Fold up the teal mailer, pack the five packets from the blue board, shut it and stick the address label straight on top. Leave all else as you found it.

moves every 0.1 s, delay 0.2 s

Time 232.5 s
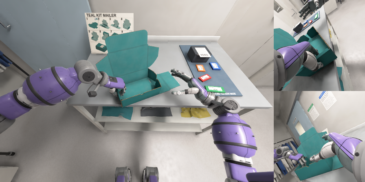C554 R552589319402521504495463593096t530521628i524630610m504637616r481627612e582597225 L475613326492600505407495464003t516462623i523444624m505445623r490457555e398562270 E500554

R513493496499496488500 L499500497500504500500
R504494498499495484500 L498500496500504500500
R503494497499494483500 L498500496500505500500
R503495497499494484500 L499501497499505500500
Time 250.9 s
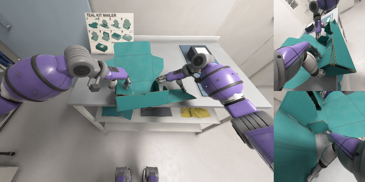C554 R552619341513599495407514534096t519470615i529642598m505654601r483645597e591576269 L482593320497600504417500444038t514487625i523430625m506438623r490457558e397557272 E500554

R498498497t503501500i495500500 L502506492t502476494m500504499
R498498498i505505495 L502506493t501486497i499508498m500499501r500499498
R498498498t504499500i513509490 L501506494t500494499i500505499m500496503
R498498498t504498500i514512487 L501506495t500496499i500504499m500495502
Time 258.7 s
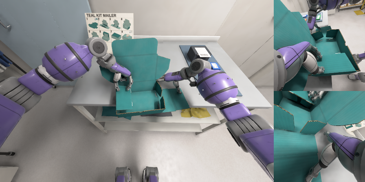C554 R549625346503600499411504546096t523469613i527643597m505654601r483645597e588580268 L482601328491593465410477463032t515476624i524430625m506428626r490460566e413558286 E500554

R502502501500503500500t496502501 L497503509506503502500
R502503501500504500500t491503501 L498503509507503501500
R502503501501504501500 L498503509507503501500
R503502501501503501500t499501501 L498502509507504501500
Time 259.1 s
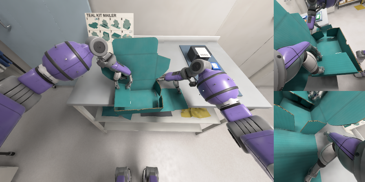C554 R550625346503600498414504550096t523469614i527643597m505654601r483645597e589580267 L482601331488596475409479465031t515476624i524430625m506430626r490460566e413557286 E500554

R503502501500503501500t504500500 L499502509507504501500m500499500
R503503501500503501500t503499500 L499502509507504501500
R502503501501504500500t498501500 L499502509507504501500
R502502501501504500500t497502501 L500501508507503500500
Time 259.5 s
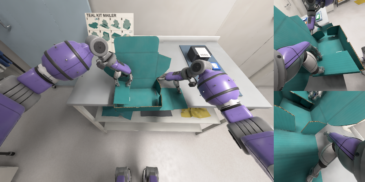C554 R551624347503600498417503555096t523469614i527643597m505654601r483645597e589580266 L481601336486598487407482469031t515476624i524430625m506430625r490460566e413557286 E500554

R502502500500503501500t496503501 L500501507506503500500
R502502500t500501501 L500501504504502500500m501498500
Rt503500500 L500501502
hold
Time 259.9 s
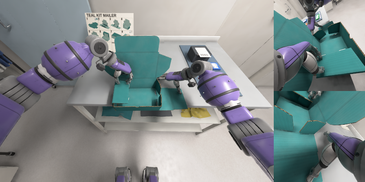C554 R551624347503600498419503558096t521470614i527643597m505654601r483645597e589581265 L482601338485599494406485471031t515476624i524430625m506430625r490460566e412557286 E500554

Rt500501500
R502500500t500501500 Lm500499501
R505492500t501500500
R512485499t503499500
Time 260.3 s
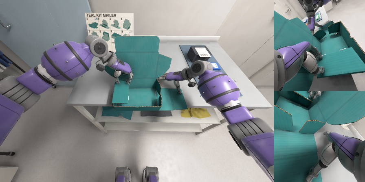C554 R551624347503600498419504558096t522469614i527643597m505654601r483645597e589580265 L481601339486599495406485471032t515476624i524430625m507430625r490460566e412557286 E500554

R525483497t502499500
R538486493t501499500
R544488489500499500500t502499499
R541485485499496499500
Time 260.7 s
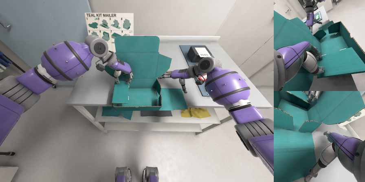C554 R561618345502600498419503558096t525469614i527643597m505654601r483645597e595577263 L481601338486599495406485471031t515476624i524430625m507430625r490460566e412557286 E500554

R524477475498490497500
R507468467498485496500t501500500
R499464462497482495500
R494466466497482496500
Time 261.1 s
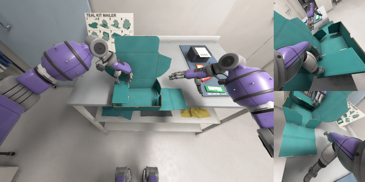C554 R573606333507600498411507544096t527468613i527643597m505654601r483645597e605571257 L481601339486599495406485471031t515476624i524430625m507430625r490460566e412557286 E500554

R481471478498486500500
R465475492500489505500
R454479502501491508500 Lm499499500
R451480506501493510500
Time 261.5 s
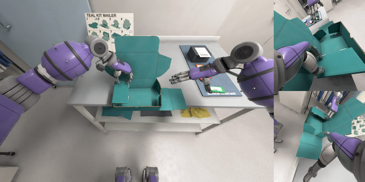C554 R565596326507600499404507527096t527468613i527643597m505654601r483645597e607568257 L481601339485599495406485471031t515476624i524430625m506430625r490460566e412557286 E500554

R450481507502494510500
R453483506502494509500
R471489504501496506500
Lm501499501
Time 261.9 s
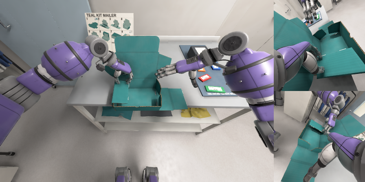C554 R544587328494600501402494517096t527468613i527643597m505654601r483645597e599571266 L481601338485599495406485471031t515476624i524430625m506430625r490460566e412557286 E500554

hold
hold
hold
hold
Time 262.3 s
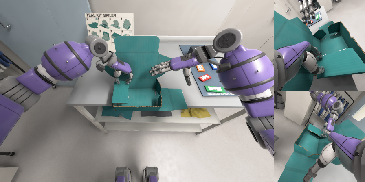C554 R542586329492600501402492516096t527468613i527643597m505654601r483645597e598571268 L481601339486599495406485471031t515476624i524430625m506430626r490460566e412557286 E500554

R501501499
hold
hold
hold
Rt500501501i500498503m499499501
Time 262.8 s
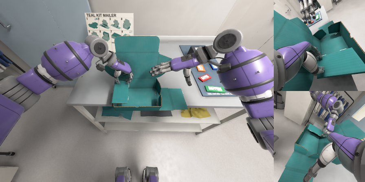C554 R542587328492600501402492516096t527468613i527643597m505654601r483645597e598571267 L481601339486599495406485471031t515476624i524430625m506430626r490460566e412557286 E500554

Rt497505504i498490512m499492508r500497503
Rt492512507i496479519m499477517r502488511
Rt489516507i495471521m500470518r503480517 Lm500499500
Rt491513505m500469514r504475517
Ri498482509m500474508r503475513
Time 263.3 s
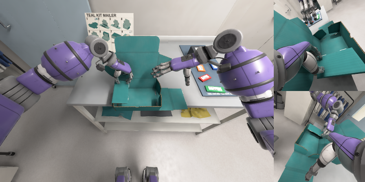C554 R542587328492600501402492516096t520479620i523623615m504632618r484634608e598571267 L481601339486599495406485471031t515476624i524430625m506430626r490460566e412557286 E500554

Rr502481508
Lm500500499
Rt500503501i500497501 Lm500500499
R497502500503497500500t500508502i500489502m500494500r500493500 Lm500500501
